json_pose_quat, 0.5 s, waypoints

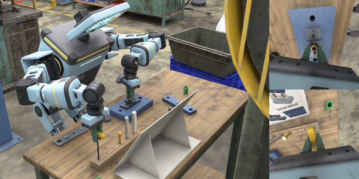R 575 -432 153, 0 0 -100, -6 -100 0, 15. L 410 31 79, 0 0 -100, -94 34 0, 22. Base. Camera 1330 -1248 940, -51 73 -46, 82 57 -1
{"right": {"position": [0.575, -0.432, 0.153], "rotation": [0.000, 1.000, -0.031, 0.000], "gripper": 0.015}, "left": {"position": [0.410, 0.031, 0.079], "rotation": [0.002, 0.575, -0.818, 0.000], "gripper": 0.022}, "base": [0.000, 0.000, 0.000]}

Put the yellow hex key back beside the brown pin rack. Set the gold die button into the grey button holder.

{"right": {"position": [0.575, -0.432, 0.145], "rotation": [0.001, 0.999, -0.032, -0.001], "gripper": 0.000}, "left": {"position": [0.409, 0.031, 0.073], "gripper": 0.000}}
